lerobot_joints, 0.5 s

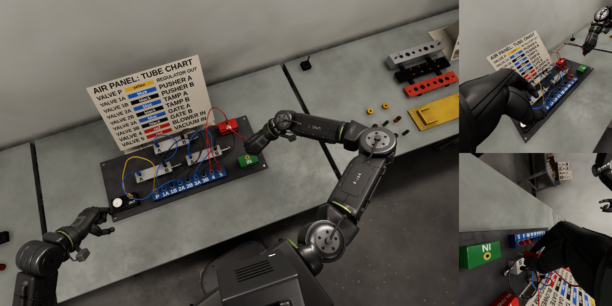R joints 94 76 -119 102 -42 46 56, 455 -287 169, 45 19 -87, -35 94 2, 4, tips 15 27 104, 13 50 106, 6 37 54, -9 36 48, -18 35 43. L joints 74 76 -57 117 112 -67 13, 431 216 380, -24 -34 -91, -82 58 0, 13, tips 13 -21 104, 13 -58 105, 5 -36 63, -8 -34 55, -18 -33 51. Torso joints 849. Base. Camera 157 -1 1220, 29 -19 -94, -56 -83 -1
{"right_j1.pos": 93.9, "right_j2.pos": 75.8, "right_j3.pos": -118.5, "right_j4.pos": 102.4, "right_j5.pos": -42.3, "right_j6.pos": 45.6, "right_j7.pos": 55.6, "right_grip.pos": 5, "right_thumb_x.pos": 15.3, "right_thumb_y.pos": 27.1, "right_thumb_z.pos": 104.4, "right_index_x.pos": 13.1, "right_index_y.pos": 49.8, "right_index_z.pos": 105.7, "right_middle_x.pos": 5.6, "right_middle_y.pos": 37.2, "right_middle_z.pos": 53.6, "right_ring_x.pos": -8.8, "right_ring_y.pos": 35.9, "right_ring_z.pos": 47.8, "right_little_x.pos": -18.2, "right_little_y.pos": 34.8, "right_little_z.pos": 43.4, "left_j1.pos": 74.3, "left_j2.pos": 75.9, "left_j3.pos": -57.3, "left_j4.pos": 117.2, "left_j5.pos": 112.0, "left_j6.pos": -67.0, "left_j7.pos": 13.2, "left_grip.pos": 17, "left_thumb_x.pos": 12.7, "left_thumb_y.pos": -21.0, "left_thumb_z.pos": 104.1, "left_index_x.pos": 12.6, "left_index_y.pos": -58.0, "left_index_z.pos": 105.3, "left_middle_x.pos": 5.4, "left_middle_y.pos": -36.2, "left_middle_z.pos": 62.5, "left_ring_x.pos": -8.4, "left_ring_y.pos": -33.6, "left_ring_z.pos": 55.4, "left_little_x.pos": -18.2, "left_little_y.pos": -32.7, "left_little_z.pos": 50.5, "t1.pos": 848.6, "forward.pos": 0.0, "left.pos": 0.0, "turn_left.pos": 0.0}

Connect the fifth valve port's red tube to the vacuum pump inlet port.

{"right_j1.pos": 69.1, "right_j2.pos": 73.6, "right_j3.pos": -109.9, "right_j4.pos": 95.3, "right_j5.pos": -17.2, "right_j6.pos": 32.7, "right_j7.pos": 11.8, "right_grip.pos": 0, "right_thumb_x.pos": 16.5, "right_thumb_y.pos": 42.2, "right_thumb_z.pos": 99.4, "right_index_x.pos": 16.1, "right_index_y.pos": 34.4, "right_index_z.pos": 99.5, "right_middle_x.pos": 5.6, "right_middle_y.pos": 38.2, "right_middle_z.pos": 52.6, "right_ring_x.pos": -8.8, "right_ring_y.pos": 35.9, "right_ring_z.pos": 46.8, "right_little_x.pos": -17.8, "right_little_y.pos": 35.5, "right_little_z.pos": 42.9, "left_j1.pos": 74.3, "left_j2.pos": 75.9, "left_j3.pos": -57.3, "left_j4.pos": 117.2, "left_j5.pos": 111.9, "left_j6.pos": -67.0, "left_j7.pos": 13.1, "left_grip.pos": 17, "left_thumb_x.pos": 12.8, "left_thumb_y.pos": -20.8, "left_thumb_z.pos": 104.1, "left_index_x.pos": 12.5, "left_index_y.pos": -58.1, "left_index_z.pos": 105.2, "left_middle_x.pos": 5.3, "left_middle_y.pos": -36.1, "left_middle_z.pos": 62.5, "left_ring_x.pos": -8.4, "left_ring_y.pos": -33.6, "left_ring_z.pos": 54.6, "left_little_x.pos": -17.3, "left_little_y.pos": -32.2, "left_little_z.pos": 49.8, "t1.pos": 848.6, "forward.pos": -0.1, "left.pos": 0.1, "turn_left.pos": 0.0}
